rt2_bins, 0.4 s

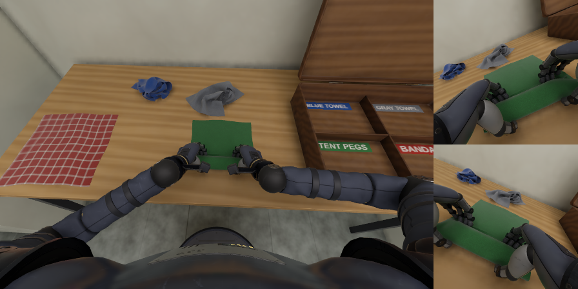R 415 -72 19, 12 32 -94, 99 -4 11, 51, tips 16 13 124, 21 79 126, 4 79 125, -12 80 122, -27 82 109. L 423 52 19, 10 -33 -94, -99 4 -12, 53, tips 15 -11 124, 21 -78 125, 5 -80 125, -13 -79 121, -27 -81 111. Base. Head 0 58. Camera 118 0 621, 53 0 -85, 0 -100 0

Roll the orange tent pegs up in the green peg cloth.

0 125 128 128 127 125 128 179 128 129 128 128 126 128 128 128 128 128 126 128 128 127 128 125 128 128 128 125 128 174 128 126 128 128 131 128 128 129 128 128 132 128 128 135 128 128 128 128 128 128
